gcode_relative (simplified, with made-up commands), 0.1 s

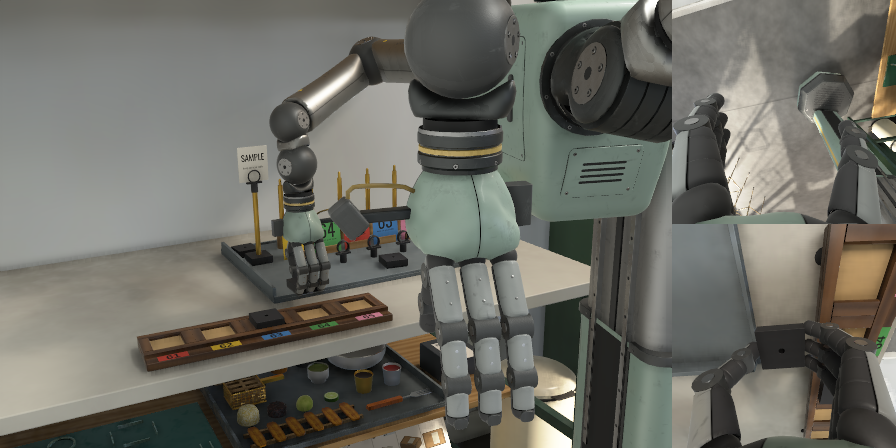R 378 -368 53, -1 1 -100, -31 95 2, 47, tips 0 -35 145, 23 29 146, 0 29 146, -23 29 146. L 332 450 284, 0 0 -100, 0 -100 0, 126, tips 0 76 145, 23 -74 147, 0 -74 147, -23 -74 147. Base. Camera 489 926 527, -13 -95 -27, -99 14 -3

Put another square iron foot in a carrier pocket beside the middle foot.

T1 G91 G1 X2.4 Y1.5 Z-0.1 A-0.1 B-0.2 C-0.3 S32.4
